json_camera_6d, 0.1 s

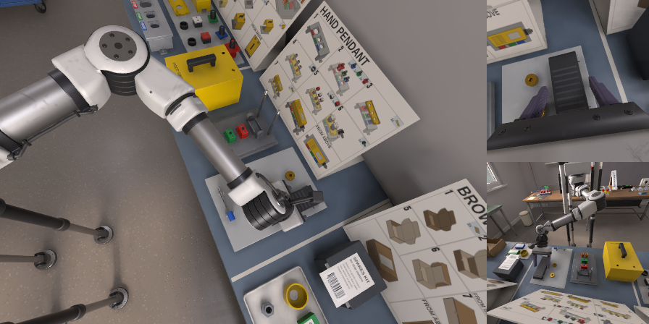R 140 113 642, 45 11 88, 40 86 -32, 78. Base. Camera 652, 14 -40 -91
{"arm": {"position": [0.140, 0.113, 0.642], "rotation": [0.794, -0.502, -0.342, 0.405, 0.858, -0.317], "gripper": 0.078}, "base": [0.000, 0.000, 0.000]}

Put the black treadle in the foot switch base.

{"arm": {"position": [0.140, 0.115, 0.649], "rotation": [0.794, -0.502, -0.343, 0.405, 0.858, -0.317], "gripper": 0.038}, "base": [0.000, 0.000, 0.000]}
